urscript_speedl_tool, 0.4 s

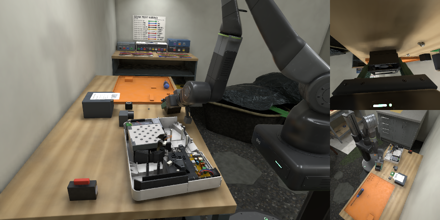R 45 346 822, -32 56 77, -92 0 -39, 67. Camera 379, 2 41 91, 100 -5 0

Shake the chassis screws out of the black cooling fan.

speedl(in_tool([-0.030, 0.010, 0.007, 0.16, 0.44, 0.13]), a=5)
rq_move(122)
